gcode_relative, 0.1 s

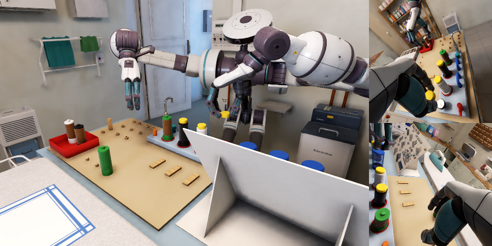R 731 -315 217, 0 0 -100, 87 49 0, 54, tips 22 21 153, 30 95 154, 6 95 154. L 716 37 214, 0 -1 -100, -22 98 -1, 22, tips 21 -38 153, 29 -80 154, 6 -81 154. Base. Camera 1444 192 479, -85 -36 -38, -38 92 -2

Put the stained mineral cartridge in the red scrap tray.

T1 G91 G1 X-3.6 Y6.6 Z-0.9 A0.1 B0.0 C-3.4 S54.1
T2 G91 G1 X0.5 Y1.8 Z-0.1 A0.1 B0.1 C-0.2 S7.9
T2 M100 (thumb) 0.0 3.2 0.8
T2 M100 (index) 0.4 -2.4 0.6
